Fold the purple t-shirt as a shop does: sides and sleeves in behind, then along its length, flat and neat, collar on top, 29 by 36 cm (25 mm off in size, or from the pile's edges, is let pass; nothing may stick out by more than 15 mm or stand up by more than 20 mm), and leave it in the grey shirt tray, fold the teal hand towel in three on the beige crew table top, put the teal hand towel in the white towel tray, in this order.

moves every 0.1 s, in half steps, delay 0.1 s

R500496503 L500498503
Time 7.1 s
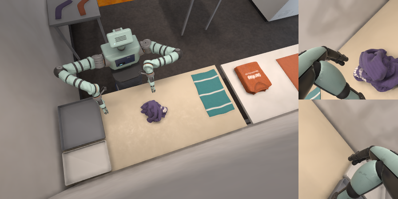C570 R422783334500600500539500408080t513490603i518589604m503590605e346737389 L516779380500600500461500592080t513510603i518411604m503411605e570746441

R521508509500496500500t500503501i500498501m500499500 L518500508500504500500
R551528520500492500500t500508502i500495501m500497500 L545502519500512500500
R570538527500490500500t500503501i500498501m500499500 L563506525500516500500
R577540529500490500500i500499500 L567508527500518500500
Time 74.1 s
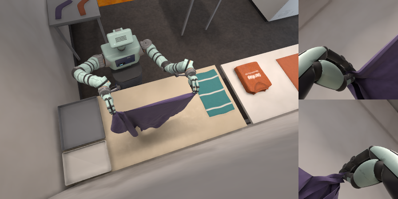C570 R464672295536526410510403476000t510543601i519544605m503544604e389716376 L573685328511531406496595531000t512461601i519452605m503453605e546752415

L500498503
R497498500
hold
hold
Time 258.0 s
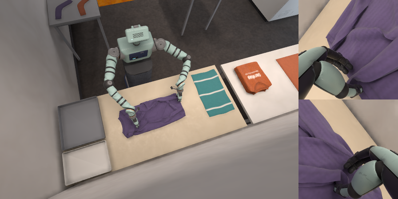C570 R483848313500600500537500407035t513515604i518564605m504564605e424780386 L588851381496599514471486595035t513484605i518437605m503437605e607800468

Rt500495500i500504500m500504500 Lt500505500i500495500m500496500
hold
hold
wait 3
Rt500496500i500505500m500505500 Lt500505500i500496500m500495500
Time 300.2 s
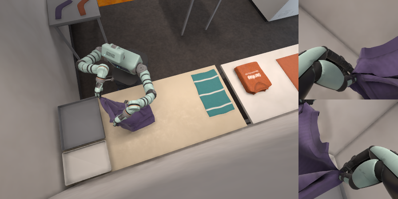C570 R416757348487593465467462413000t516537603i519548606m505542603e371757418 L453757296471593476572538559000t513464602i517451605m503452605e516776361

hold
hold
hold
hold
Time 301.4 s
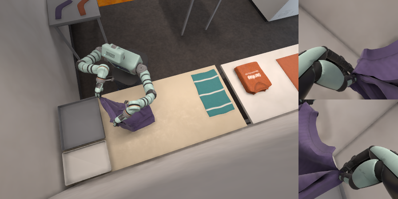C570 R416757348486593465467462413000t516537603i519548606m505542603e371757418 L453757296470593476572538559000t513464602i517451605m503452605e516775361

hold
hold
hold
hold
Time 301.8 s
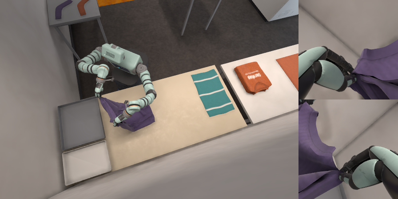C570 R417757348486593465467462413000t516537603i519548606m505542603e371757418 L453757296470593476572538559000t513464602i517451605m503452605e516775361

hold
hold
hold
hold
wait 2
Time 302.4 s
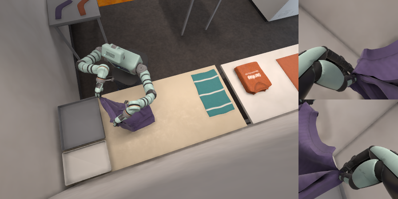C570 R417757348486593465467462413000t516537603i519548606m505542603e371757418 L453757296470593476572538559000t513464602i517451605m503452605e516775361

hold
hold
hold
hold
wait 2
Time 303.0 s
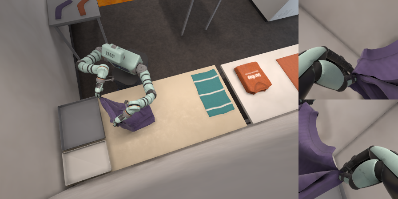C570 R417757348486593465467462413000t516537603i519548606m505542603e371757418 L453757296470593476572538559000t513464602i517451605m503452605e516775361

hold
hold
hold
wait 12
R500490506 L500488506
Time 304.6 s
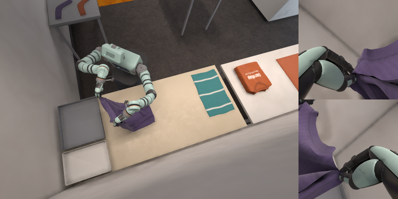C570 R417757348486593465467462413000t516537603i519548606m505542603e371757418 L453757296470593476572538559000t513464602i517451605m503452605e516775361

R502476509e504482507 L499474508497500500500e494482505
R503460510e504458517 L501460510e492466509
R502448511497500500500e505446522 L503446513e489454512
R501444510e508448519 L503442510e479450513
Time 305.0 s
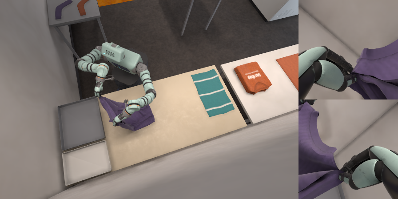C570 R417749349486592464467461414000t516537603i519548606m505542603e373748422 L454749298470592475572539558000t513464602i517451605m503452605e515768363

R497446505e511452516 L498446504e475450511
R496458501e509460511 L496458501500500500500e481456511
R497462500e508464509 L497462500e485458510
R498458501e509462511 L498458501e485454513
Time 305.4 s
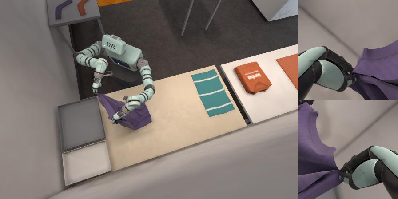C570 R417739349486592464467461414000t516537603i519548606m505542603e375737426 L454738298470592476572538558000t513464602i517451605m503452605e512757366

R500462506e508468509 L498462504e485460510
R500466506e507474505 L498466504e484466509
R498464501e510470505 L497462503e482462510
R497466500e508468506 L498464501e485460510
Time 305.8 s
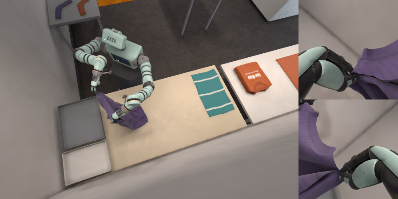C570 R417731349486592464467461414000t516537603i519548606m505542603e376730428 L454731297470592476572539558000t513464602i517451605m503452605e509748368

R497464503e507470505 L498466501e482460510
R497466503e505472503 L497466503e479460510
R497474500502500499500e504476502 L497476503e484466509
R496488498 L497490500502500499500
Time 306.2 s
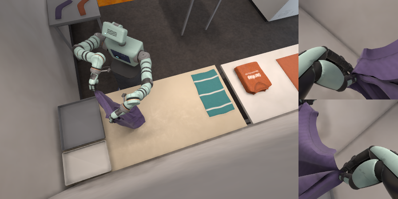C570 R417725349486592464467462414000t516537603i519548606m505542603e378723429 L454725297470592476572538558000t513464602i517451605m503452605e506740370

hold
hold
hold
hold
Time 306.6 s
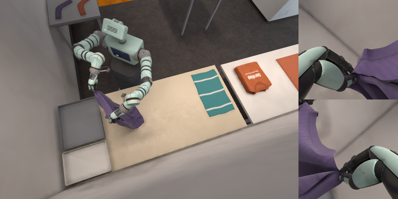C570 R416725348487593465467463413000t516537603i519548606m505542603e378723429 L453725296471593477572537558000t513464602i517451605m503452605e505739371

hold
hold
hold
hold
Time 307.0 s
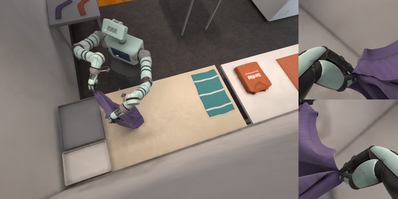C570 R417725348487593465467462413000t516537603i519548606m505542603e378722429 L453725296471593476572538558000t513464602i517451605m503452605e506739371

hold
R488474508494496502500 L496472514495496504500
R476448512490494503500 L495448525491492508500
R472438516487494503500 L498440531489492509500
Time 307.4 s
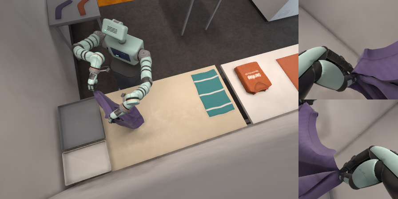C570 R415721348486592462469460414000t516537603i519548606m505542603e376721431 L453721297469591474570540559000t513464602i517451605m503452605e507738371

R470440515487492503500 L498440531491494511500
R472442511487492503500 L497440527491494511500
R472442508487494503500 L495442525492494509500
R474442509487494503500 L494442526491492508500
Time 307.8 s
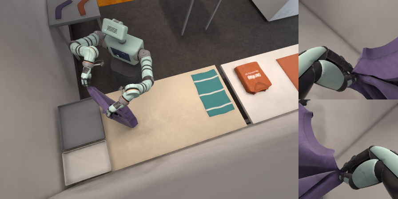C570 R409708350487587453475451417000t516537603i519549606m505542603e372719434 L452708302464587465563550559000t513464602i517451605m503452605e509735372

R472442511487492503500 L495442528489492509500
R474442512487492503500 L495440531491494511500
R474442512484494503500 L495440531491494511500
R474442509484494503500 L495440528489492509500
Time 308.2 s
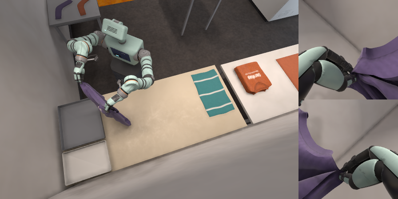C570 R403696351488582444481442421000t516537603i519549606m505542603e369717437 L451696307460581458556558559000t513464602i517451605m503452605e509731373

R474442509487492503500 L495442528489492509500
R474442509487492503500 L493442529489492509500
R475442508487494503500 L493442529489492509500
R475442508487494503500 L493442529491494508500
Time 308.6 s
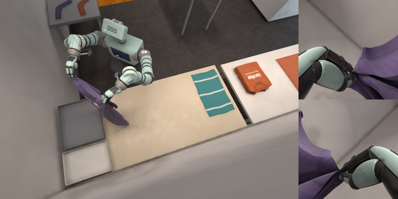C570 R397682351489575434487434426000t516537603i519549606m505542603e368714439 L450682313458574448547567557000t513464602i517451605m503452605e508727375

R478446508487492503500 L495446528492494509500
R485466507 L496466520
R494488505496500501500 L498488510497498503500
L500496503
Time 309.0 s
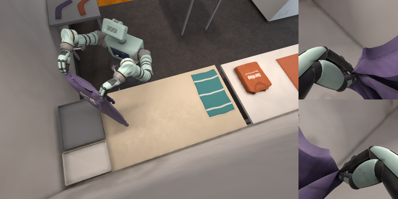C570 R393675352490571430491429430000t516537603i519549606m505542603e368713440 L449675317456571444543571556000t513464602i517451605m503452605e506724377

hold
hold
hold
L499496508
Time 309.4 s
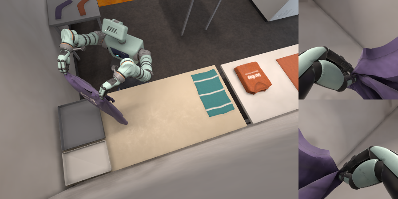C570 R394675352490570430491429430000t516537603i519549606m505542603e368713440 L449675316456570444543571556000t513464602i517451605m503452605e506724377

R501496507
hold
hold
hold
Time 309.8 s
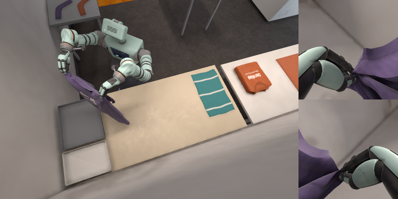C570 R394675352490570430490429430000t516537603i519549606m505542603e368713440 L449675316456570444543571556000t513464602i517451605m503452605e506724377

hold
hold
hold
hold
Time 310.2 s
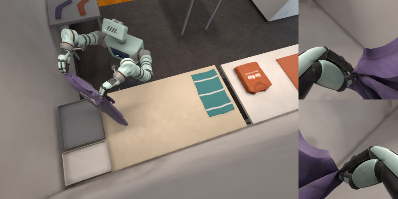C570 R394675352490570430490429430000t516537603i519549606m505542603e368713440 L449675316456570444543571556000t513464602i517451605m503452605e506724377

hold
hold
hold
hold
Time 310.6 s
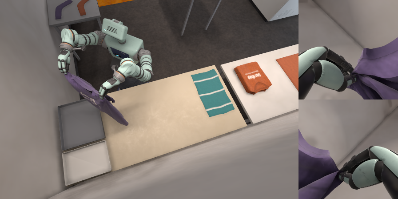C570 R394675352490570430490429430000t516537603i519549606m505542603e368713440 L449675316456570444543571556000t513464602i517451605m503452605e506724377

hold
hold
hold
hold
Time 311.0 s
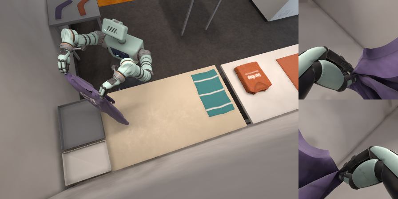C570 R394675352490570430490429430000t516537603i519549606m505542603e368713440 L449675316456570444543571556000t513464602i517451605m503452605e506724377

hold
hold
hold
hold
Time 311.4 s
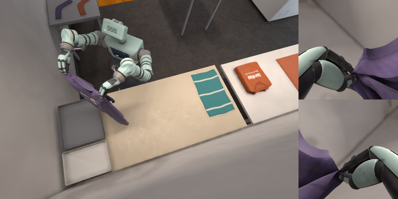C570 R394675352490570430490429430000t516537603i519549606m505542603e368713440 L449675316456570444543571556000t513464602i517451605m503452605e506724377

hold
hold
hold
hold
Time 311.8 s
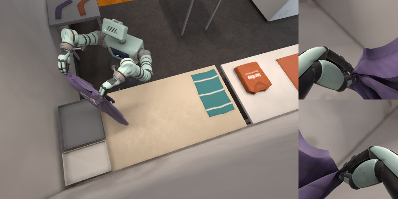C570 R394675352490570430490429430000t516537603i519549606m505542603e368713440 L449675316456570444543571556000t513464602i517451605m503452605e506724377

hold
hold
hold
hold
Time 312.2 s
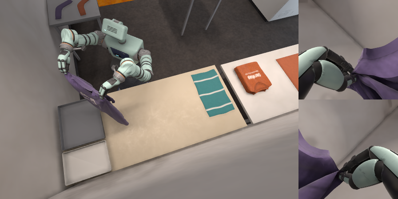C570 R394675352490570430490429430000t516537603i519549606m505542603e368713440 L449675316456570444543571556000t513464602i517451605m503452605e506724377

hold
B502499501
B508493507
B517485515
B526477523
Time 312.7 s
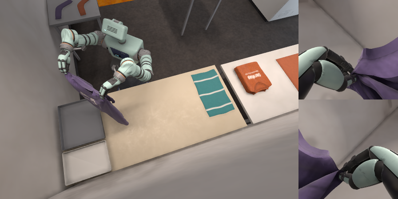C570 R395674351491570429492429430000t516537603i519549606m505542603e364713436 L450674316457570443541572556000t513464602i517451605m503452605e504724376

L482500497500500497500 B535470530
B541464535
B544462538
B546462540
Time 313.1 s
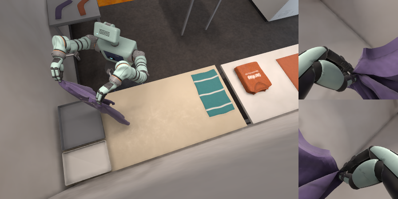C570 R386675335498570429498429430000t516537603i519549606m505542603e349713416 L444675306463571439537571560000t513464602i517451605m503452605e494724372

L511494507 B544463538
B540466534
B533471529
B525478522
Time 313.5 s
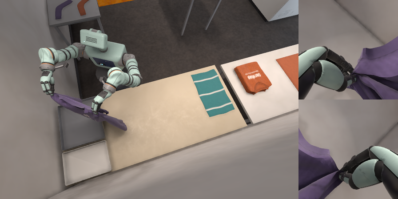C570 R381675317506570429506429430000t516537603i519549606m505541603e336713395 L443675294471571435530571564000t513464602i518451605m503452605e485723366

R505494512 B516486514
hold
hold
hold
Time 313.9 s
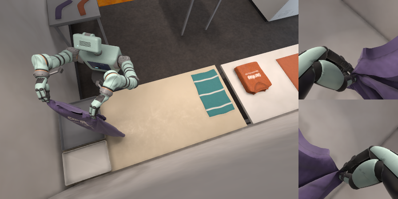C570 R380675312509570429509429430000t516537603i519549606m505541603e333713390 L442675291473570434527571565000t513464602i518451605m503452605e483723365

hold
hold
hold
hold
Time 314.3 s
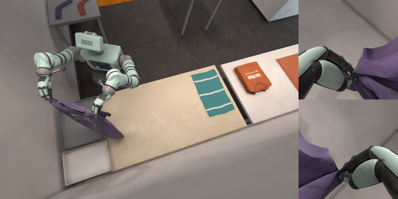C570 R381675312508570429509429430000t516537603i519549606m505541603e333713390 L443675291473570435527571565000t513464602i518451605m503452605e483724365

hold
hold
L502496509
R498498504
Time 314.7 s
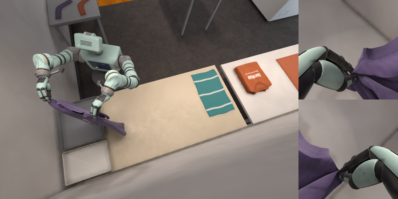C570 R381674312508570429509429430000t516538603i519549606m505541603e333713390 L443675292473570434527571565000t513464602i518451605m503452605e483724365

hold
hold
L497496503
R500496506
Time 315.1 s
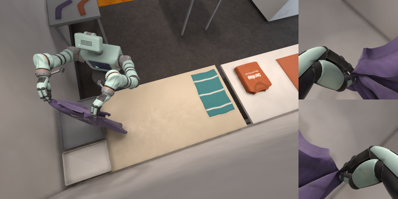C570 R380675311508570429509429430000t516537603i519549606m505541603e333713390 L443675291473570434527571565000t513464602i518451605m503452605e483724365

hold
hold
hold
hold
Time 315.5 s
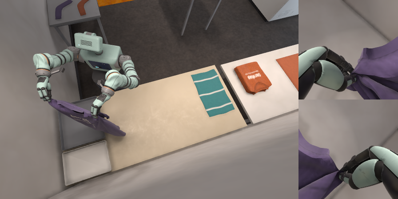C570 R381675312508570429509429430000t516537603i519549606m505541603e333713390 L443675291473570434527571565000t513464602i518451605m503452605e483724365

hold
hold
hold
hold
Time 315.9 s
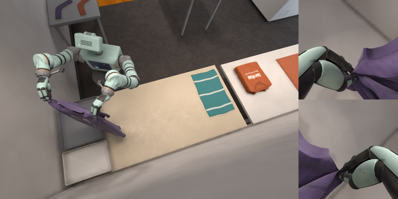C570 R380675312508570429509429430000t516537603i519549606m505541603e333713390 L443675291473570434527571565000t513464602i518451605m503452605e483724365

hold
hold
hold
hold
